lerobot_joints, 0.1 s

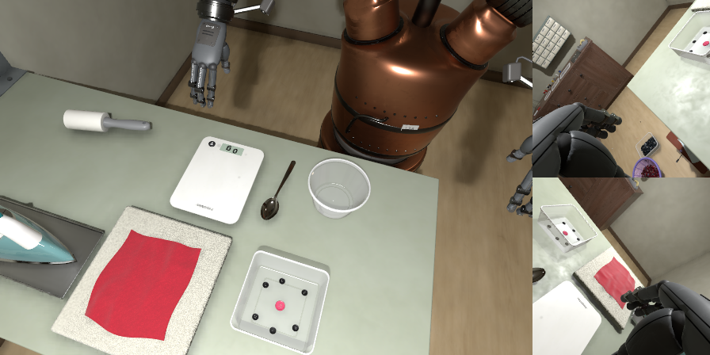R joints 24 10 -4 111 8 19 -40, 460 -383 1003, 0 0 -100, 100 0 0, 81, tips 13 -10 103, 18 89 104, 3 90 105, -11 90 102. L joints -13 20 -6 112 -58 22 51, 520 151 1012, 0 0 -100, -100 0 0, 81, tips 13 10 103, 18 -89 104, 3 -89 105, -11 -90 102. Torso joints 79. Camera 918 -140 1463, -52 -16 -84, -31 95 1
{"right_j1.pos": 23.7, "right_j2.pos": 9.6, "right_j3.pos": -3.8, "right_j4.pos": 110.7, "right_j5.pos": 7.6, "right_j6.pos": 18.6, "right_j7.pos": -40.3, "right_grip.pos": 100, "right_thumb_x.pos": 12.5, "right_thumb_y.pos": -10.3, "right_thumb_z.pos": 103.3, "right_index_x.pos": 17.8, "right_index_y.pos": 89.0, "right_index_z.pos": 104.3, "right_middle_x.pos": 3.3, "right_middle_y.pos": 89.6, "right_middle_z.pos": 105.3, "right_ring_x.pos": -10.6, "right_ring_y.pos": 89.9, "right_ring_z.pos": 102.2, "left_j1.pos": -12.9, "left_j2.pos": 19.6, "left_j3.pos": -5.8, "left_j4.pos": 111.9, "left_j5.pos": -58.2, "left_j6.pos": 22.5, "left_j7.pos": 51.3, "left_grip.pos": 100, "left_thumb_x.pos": 12.6, "left_thumb_y.pos": 10.3, "left_thumb_z.pos": 103.3, "left_index_x.pos": 17.8, "left_index_y.pos": -89.0, "left_index_z.pos": 104.3, "left_middle_x.pos": 3.4, "left_middle_y.pos": -89.5, "left_middle_z.pos": 105.3, "left_ring_x.pos": -10.6, "left_ring_y.pos": -90.1, "left_ring_z.pos": 102.1, "t1.pos": 78.6}

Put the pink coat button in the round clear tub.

{"right_j1.pos": 23.3, "right_j2.pos": 9.2, "right_j3.pos": -4.0, "right_j4.pos": 110.3, "right_j5.pos": 7.1, "right_j6.pos": 19.2, "right_j7.pos": -39.6, "right_grip.pos": 100, "right_thumb_x.pos": 12.5, "right_thumb_y.pos": -10.3, "right_thumb_z.pos": 103.3, "right_index_x.pos": 17.8, "right_index_y.pos": 89.0, "right_index_z.pos": 104.3, "right_middle_x.pos": 3.3, "right_middle_y.pos": 89.6, "right_middle_z.pos": 105.3, "right_ring_x.pos": -10.6, "right_ring_y.pos": 89.9, "right_ring_z.pos": 102.2, "left_j1.pos": -12.9, "left_j2.pos": 19.3, "left_j3.pos": -5.5, "left_j4.pos": 111.5, "left_j5.pos": -57.3, "left_j6.pos": 23.0, "left_j7.pos": 50.2, "left_grip.pos": 100, "left_thumb_x.pos": 12.6, "left_thumb_y.pos": 10.3, "left_thumb_z.pos": 103.3, "left_index_x.pos": 17.8, "left_index_y.pos": -89.0, "left_index_z.pos": 104.3, "left_middle_x.pos": 3.4, "left_middle_y.pos": -89.5, "left_middle_z.pos": 105.3, "left_ring_x.pos": -10.6, "left_ring_y.pos": -90.1, "left_ring_z.pos": 102.1, "t1.pos": 55.0}
